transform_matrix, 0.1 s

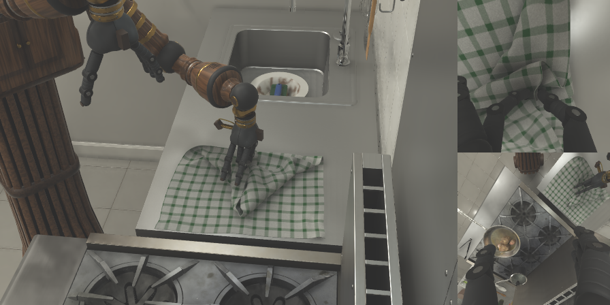R 666 29 583, 0 0 -100, 0 100 0, 126, tips 0 -75 145, 23 74 147, 0 74 147, -23 74 147. L 504 445 47, 0 0 -100, -42 91 0, 11, tips 0 15 145, 23 -103 129, 0 -13 147, -23 -102 129. Camera 1598 -367 1225, -63 43 -64, 59 80 -4
right matrix: -1.000 -0.001 -0.001 0.666 -0.001 1.000 0.000 0.029 0.001 0.000 -1.000 0.583; gripper: 0.126; thumb: 0.000 -0.075 0.145; index: 0.023 0.074 0.147; middle: 0.000 0.074 0.147; ring: -0.023 0.074 0.147
left matrix: -0.906 -0.424 0.000 0.504 -0.424 0.906 0.001 0.445 0.000 0.001 -1.000 0.047; gripper: 0.011; thumb: 0.000 0.015 0.145; index: 0.023 -0.103 0.129; middle: 0.000 -0.013 0.147; ring: -0.023 -0.102 0.129

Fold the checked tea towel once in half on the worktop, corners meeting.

left matrix: -0.906 -0.424 0.000 0.503 -0.424 0.906 0.001 0.442 0.000 0.001 -1.000 0.046; gripper: 0.003; thumb: 0.000 0.011 0.145; middle: 0.000 -0.008 0.147
